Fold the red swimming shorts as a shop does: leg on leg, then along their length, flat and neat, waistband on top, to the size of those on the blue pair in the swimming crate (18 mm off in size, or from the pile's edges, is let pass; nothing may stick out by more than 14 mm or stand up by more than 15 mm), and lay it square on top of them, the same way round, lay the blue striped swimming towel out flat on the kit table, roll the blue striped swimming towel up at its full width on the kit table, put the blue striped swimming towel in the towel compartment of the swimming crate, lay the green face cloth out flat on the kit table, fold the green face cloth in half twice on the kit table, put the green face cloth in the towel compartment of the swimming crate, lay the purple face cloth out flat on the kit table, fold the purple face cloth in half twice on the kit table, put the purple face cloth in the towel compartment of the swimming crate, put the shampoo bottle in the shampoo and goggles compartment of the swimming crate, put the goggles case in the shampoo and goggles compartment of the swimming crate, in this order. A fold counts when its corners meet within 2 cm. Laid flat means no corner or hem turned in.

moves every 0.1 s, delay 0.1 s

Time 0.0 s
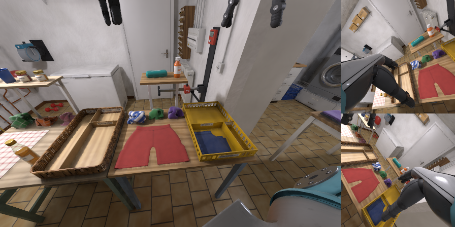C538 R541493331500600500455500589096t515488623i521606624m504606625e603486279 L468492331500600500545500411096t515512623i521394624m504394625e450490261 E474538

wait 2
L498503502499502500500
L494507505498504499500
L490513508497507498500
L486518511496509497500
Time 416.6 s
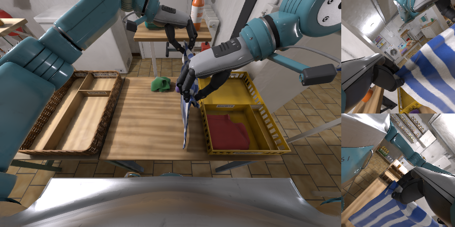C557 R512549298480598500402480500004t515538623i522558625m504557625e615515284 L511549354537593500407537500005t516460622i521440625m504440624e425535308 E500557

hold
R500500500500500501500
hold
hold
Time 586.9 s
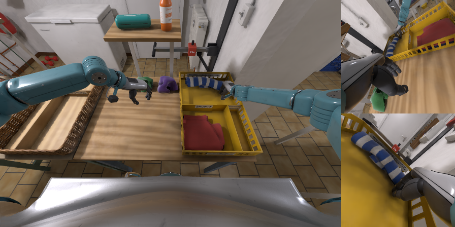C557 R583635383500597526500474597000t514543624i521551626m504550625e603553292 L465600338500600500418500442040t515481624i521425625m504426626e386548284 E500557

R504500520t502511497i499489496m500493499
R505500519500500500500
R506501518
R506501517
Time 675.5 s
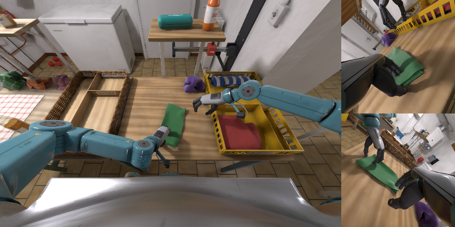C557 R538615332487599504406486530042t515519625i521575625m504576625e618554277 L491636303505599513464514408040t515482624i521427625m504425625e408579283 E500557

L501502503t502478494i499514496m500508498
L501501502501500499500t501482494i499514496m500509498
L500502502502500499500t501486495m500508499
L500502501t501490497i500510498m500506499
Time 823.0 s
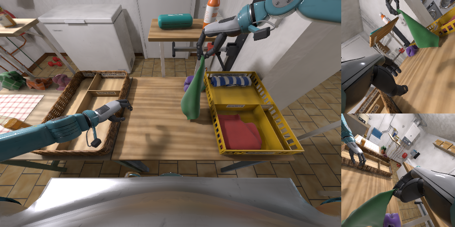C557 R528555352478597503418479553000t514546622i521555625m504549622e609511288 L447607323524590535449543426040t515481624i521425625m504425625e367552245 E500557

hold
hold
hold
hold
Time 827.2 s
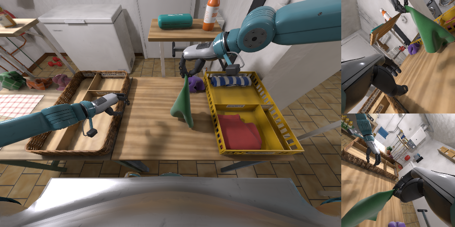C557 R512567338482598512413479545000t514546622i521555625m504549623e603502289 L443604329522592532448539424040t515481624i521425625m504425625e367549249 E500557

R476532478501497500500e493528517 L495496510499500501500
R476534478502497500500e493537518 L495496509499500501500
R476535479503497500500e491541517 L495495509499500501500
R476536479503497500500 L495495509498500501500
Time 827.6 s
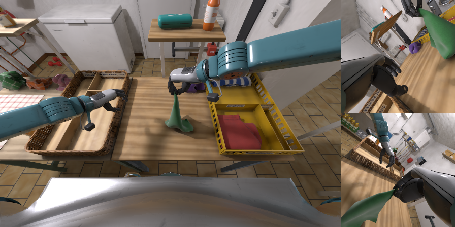C557 R502581329482598513411478541000t514546622i521555625m504549623e599512296 L440602333521593531447537424040t515481624i521425625m504425625e367548251 E500557

R477537479502497500500 L495495509
R478536480502497500500 L495496509499500501500
R479536480502497500500 L496496508499500501500
R480534481502497500500 L497497505
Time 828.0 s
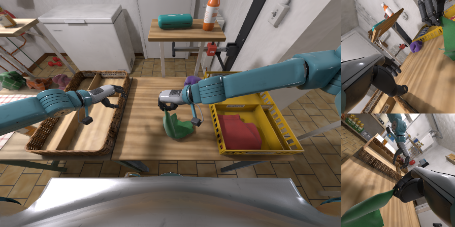C557 R492596320482597515409478536000t514546622i521555625m504549623e593530302 L438600337520594529447535423040t515481624i521425625m504425625e367546253 E500557

R481533483502498500500e484536503
R483530485502498500500e484530502
R486527486502497500500
R488522488502497500500
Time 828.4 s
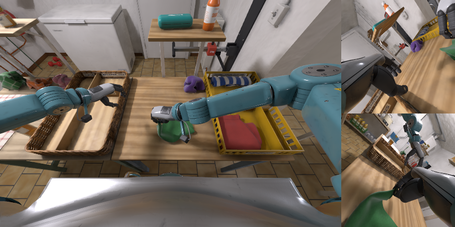C557 R485610313482597517408477532000t514546622i521555625m504549623e586546303 L438600337520594528447534423040t515481624i521425625m504425625e368546254 E500557

R490518490502497500500
R493513494503497499500
R496509496502497499500
R499504498501498500500
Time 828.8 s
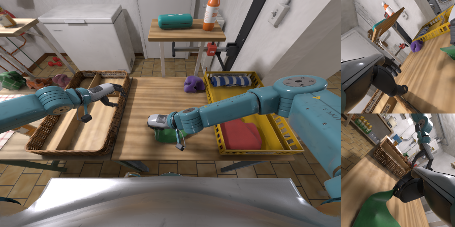C557 R481617309482596520407477527000t514546622i521555625m504549623e582553303 L438600337520594528447534423040t515481624i521425625m504425625e368546254 E500557

R500501499
hold
hold
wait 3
R493509499500500499500
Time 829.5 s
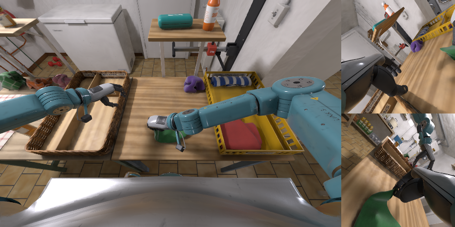C557 R481617309481596520406476526000t514546622i521555625m504549623e582554303 L438600337520594528447534423040t515481624i521425625m504425625e368546254 E500557

R485518498499500497500
R482520498499501497500
R484517498499501497500
R488512498499500497500
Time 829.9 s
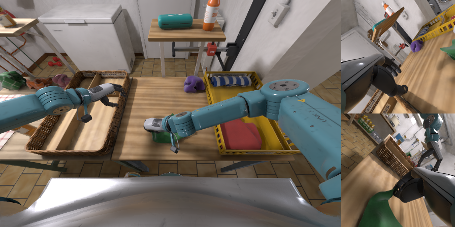C557 R476623308484597519406479527000t514546622i521555625m504549623e575558303 L438600337520594528447534423040t515481624i521425625m504425625e368546254 E500557

R491509499499500497500m501497499
R493507500t503510496i499490496m500501500e488500502
R494505500t501500500i500497498m500505501
R496502500t501486502i500508500m500512502
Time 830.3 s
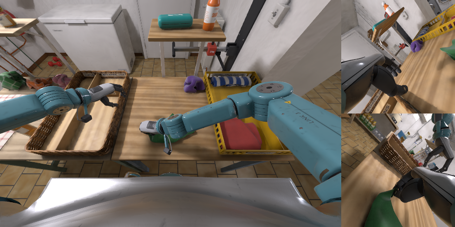C557 R472628308488598518405483528000t514546622i521555625m504550623e569559304 L438600337520594528447534423040t515481624i521425625m504425625e368546254 E500557

R498500500t501477502i500515500m500518502
R500490501499503501500t502470501i500522500m500517501
R502479504498506503500t500482501i500514501m500514501
R504472506498507504500t500493500i500506500m500508500
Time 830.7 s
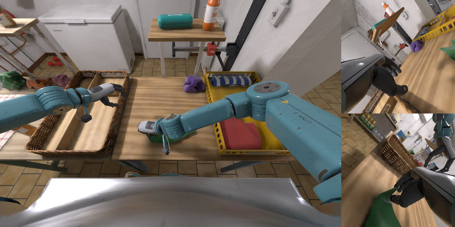C557 R471627308488598518406483529029t515525624i521570625m504567625e568559304 L438600337520594528447535423040t515481624i521425625m504425625e368546254 E500557

R505471508498507503500t500502500i500498500m500503500
R510477511498510502500t500501500i500499500m500502500
R515485513497512500500e512492500
R524490517497514499500i500501500e517491499
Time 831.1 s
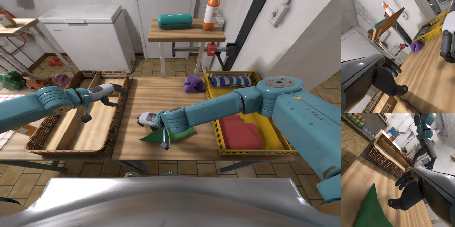C557 R473615311485598516411480541041t516518624i521575625m504575625e573556305 L438600337520594528447535423040t515481624i521425625m504425625e368546254 E500557

R531491521497514500500i500501500e524490497
R539492525497514500500
R544492527497514499500t500499500i500501500m500501500
R546493528497514499500
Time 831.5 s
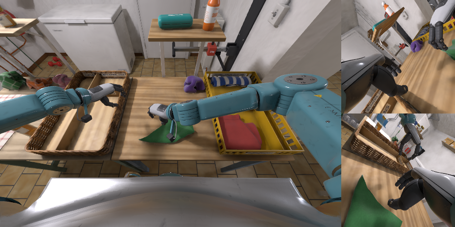C557 R486612320489598514421482559043t515518624i521576625m504576625e582552303 L438600337520594528447535423040t515481624i521425625m504425625e368546254 E500557

R547494527497514499500i500501500m500501500
R546495526497514499500e530486488
R544495525498514499500t500499500i500501500m500501500e524486489
R539496523498514499500
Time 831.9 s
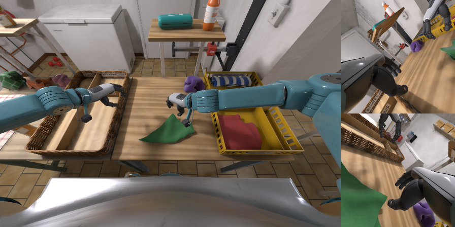C557 R508608333493599512437486576045t515517624i521577625m504577625e599546297 L438600337520594528447535423040t515481624i521425625m504425625e368546254 E500557

R533497519497514499500
R524498514497514499500
R515499509497513500500
R507500504498508500500
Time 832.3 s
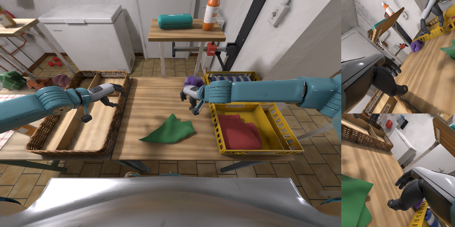C557 R520607340495599509451490587046t515516624i521577625m504578625e603544295 L438600338520594528447535423040t515481624i521425625m504425625e368546254 E500557

hold
hold
R487505498496497497500
R474511496491494494500
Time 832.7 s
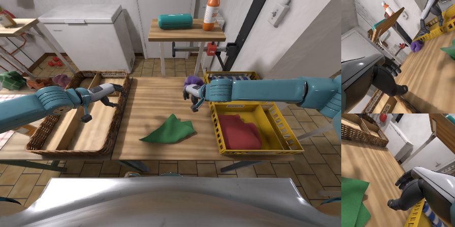C557 R522607340496600508458491590046t515516624i521577625m504578625e603545295 L438600338520594528447534423040t515481624i521425625m504425625e368546254 E500557

R469513496489493492500
R471514496489493493500e464496519
R474514496490493493500e465496516
R477514497490493493500
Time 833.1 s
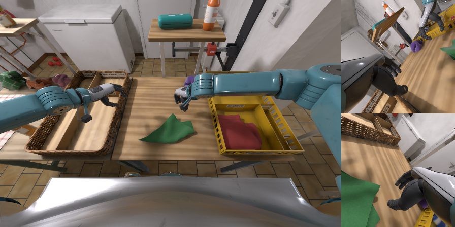C557 R511613338506600493449509586046t515516624i521577625m504578625e590544302 L438600338520594528447534423040t515481624i521425625m504425625e368546254 E500557

R481514497489493493500
R484514498489493494500
R488515498489493494500
R492515499490494494500t500501500
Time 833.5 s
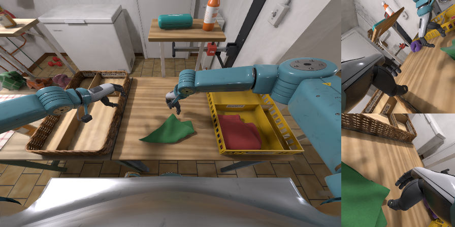C557 R503619336517596479443527577046t515516624i521577625m504578625e576544307 L438600338520594528447534423040t515481624i521425625m504425625e368546254 E500557

R496516499494496496500m500499500
R499518499
R502519499i500499500
R502518499i500500501
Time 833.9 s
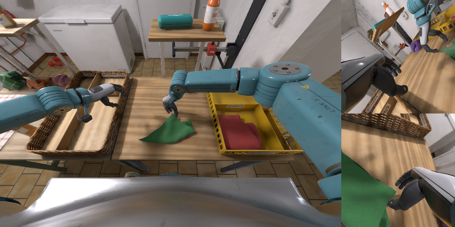C557 R501626335525592471440538570045t515517624i521577625m504577625e568548307 L438600338520594528447534423040t515481624i521425625m504425625e368546254 E500557

R501515499i500499500
R500511500
R500506500
hold
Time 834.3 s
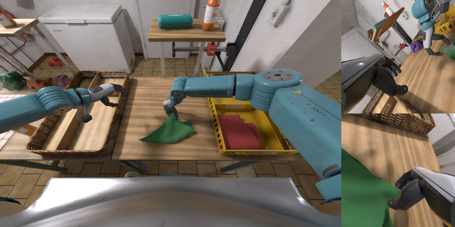C557 R501632335525592471440538571044t515517624i521576625m504577625e567552306 L438600338520594528447534423040t515481624i521425625m504425625e368546254 E500557

hold
Rt500502500i500498500m500497500
Rt500505500i500495500m500495500
Rm500495500
Rt499500500i500499500m500499500
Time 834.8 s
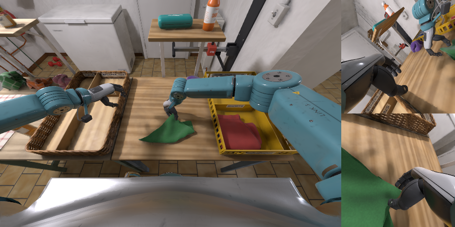C557 R501633335525593471440538571040t515519624i521574625m504574625e567552306 L438600338520594528447535423040t515481624i521425625m504425625e368546254 E500557

Rt500504500i500498500m500498500
Rt500501500i500499500m500499500
Rt500504500i500497500m500498500
Rt499500500i500500501m501500500
Rt500502500i500498500m500497500
Rt500504500i500496500m500495500
hold
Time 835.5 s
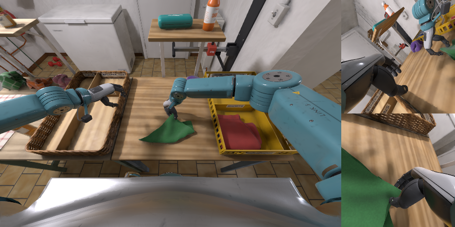C557 R501633335524593471440538571031t515524624i521569626m504569625e567552306 L438600338520594528447535423040t515481624i521425625m504425625e368546254 E500557

Rm500499500
Rt501508498i500493498m500498499
Rt500501500i500498500m500499500
Rt500504499i500497499m500497499
Rt499498501i500501501m500499500
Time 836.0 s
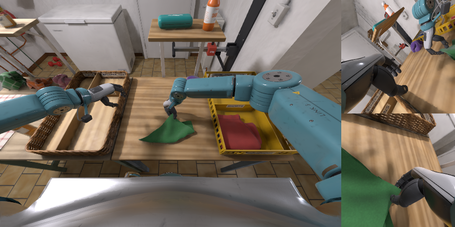C557 R501633335524593471440538571019t516530624i521563625m504565625e567552306 L438600338520594528447535423040t515481624i521425625m504425625e368546254 E500557

Rt500502501i500497501m500496501
Rm500497501
Rt500503500i500498500m500499500
Rt501511497i500493497m500496498
Rt501517495i500489496m500494498
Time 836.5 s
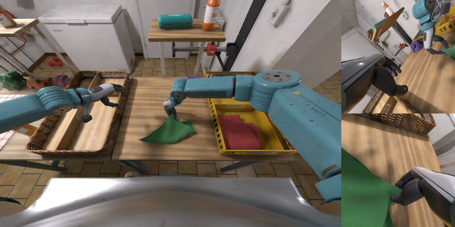C557 R501633335524593471440538571014t515532624i521561626m504562626e567552306 L438600338520594528447535423040t515481624i521425625m504425625e368546254 E500557

Rt501516494i499489496m500494498
Rt501511496
Rt501511496m500496499
hold
Rt501512496i500492498
Ri500491497
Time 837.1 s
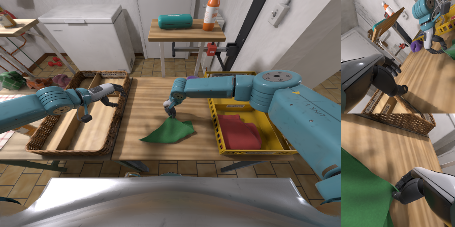C557 R501633335524593471440538571001t516540623i520555624m504557624e567552306 L438600338520594528447535423040t515481624i521425625m504425625e368546254 E500557

Rt501513495m500496498
Ri500491497m500495498
R501498500 L501501499
R503491500502502501500e507492502 L509506492499498500500
R504484499504503503500t501514495e514487502 L517510484498497501500
R506480498504504504500i499491496 L520512480498496501500
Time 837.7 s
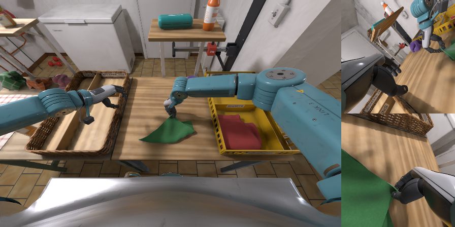C557 R502630335523593473441536572000t516540623i521554624m504556624e569551307 L440601335519594528448534422040t515481624i521425625m504425625e368547254 E500557

R507480498504504503500 L519511481498496501500t500501500i500499500m500499500
R507481498504504503500m501495498 L519511482498496501500
R508481498505504503500i500490496 L517510484498496501500
R510480498506505503500 L516509485499496501500
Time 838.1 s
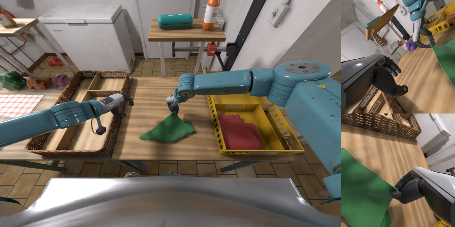C557 R505622334517596478444528578000t516540623i520554624m504557625e576546306 L448606327516595526452530418042t515482624i521425625m504425625e370553254 E500557

R511480496508505502500 L515509485498496501500
R513480495509506501500 L514509486498496501500
R514478494509506501500 L513508487498496501500e507512505
R516478494509506501500 L512507489498496501500
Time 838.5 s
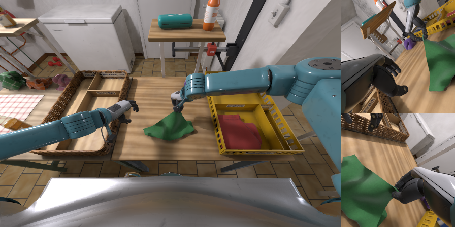C557 R510613333512599489450516585000t516540623i521554624m505557625e585542305 L454610321513596525457528414042t515482624i521425625m504424625e372559255 E500557

R517479493510506501500 L511506490498496501500
R517480493509506501500 L510506491498497501500
R516481494509506501500e515491493 L508504493498497501500
R514484494509506501500 L506503495498496501500
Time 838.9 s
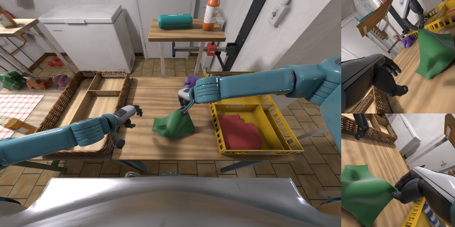C557 R517604331509600501457503590000t516540623i521554624m505557625e593539301 L458613317511597523461525411042t515482624i521425625m504424625e375565257 E500557

R512487495509506500500 L505503496498496501500
R509491496509506500500 L503502497498496501500
R506494497509505501500 L502501498498496501500
R503498498506503501500 L501501499
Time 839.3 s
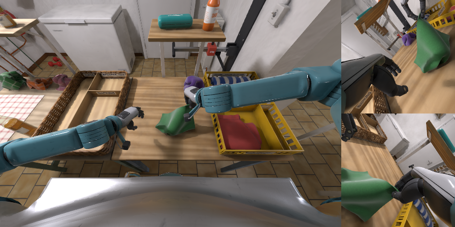C557 R521599330509599514465490593000t516540623i521554624m505557625e598538299 L460614316508598520466522408042t515482624i521425625m504424625e378568258 E500557

R501500499
hold
hold
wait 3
R500491502500500501500 L512504513496500499500
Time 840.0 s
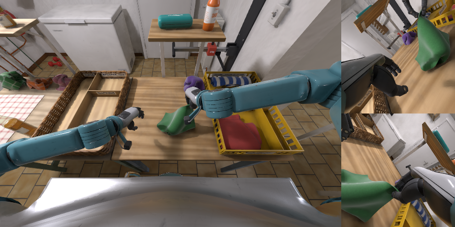C557 R522599329509598518467486593000t516540623i521554624m505557625e598539299 L460614315507598520467521408042t515482624i521425625m504424625e379569259 E500557

R501482504500500502500 L524507525493500498500
R502480506500500502500 L529507530491499498500
R502482505501500503500 L526506528491499498500
R501486503501500503500 L524506526491500498500
